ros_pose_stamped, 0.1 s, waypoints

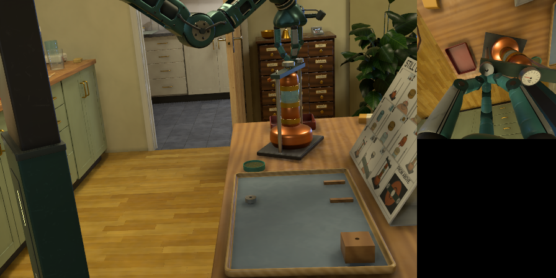R 649 -53 259, 0 0 -100, -99 -13 0, 0, tips 0 -5 153, 7 4 152, -5 3 153. Base. Camera -283 -1184 484, 46 83 -30, 86 -50 -9
pose: {position: {x: 0.6490, y: -0.0533, z: 0.2593}, orientation: {x: -0.751, y: 0.660, z: -0.001, w: 0.002}}
gripper: {position: 0.0000}
thumb: {thumb_x: 0.0000, thumb_y: -0.0049, thumb_z: 0.1526}
index: {index_x: 0.0069, index_y: 0.0040, index_z: 0.1525}
middle: {middle_x: -0.0048, middle_y: 0.0028, middle_z: 0.1527}
base: {forward: 0.0000, left: 0.0000, turn_left: 0.000}

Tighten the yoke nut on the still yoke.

pose: {position: {x: 0.6480, y: -0.0522, z: 0.2695}, orientation: {x: -0.751, y: 0.660, z: -0.002, w: 0.002}}
thumb: {thumb_x: 0.0000, thumb_y: -0.0090, thumb_z: 0.1521}
index: {index_x: 0.0074, index_y: 0.0045, index_z: 0.1514}
middle: {middle_x: -0.0073, middle_y: 0.0043, middle_z: 0.1517}
base: {forward: -0.0002, left: 0.0000, turn_left: -0.001}
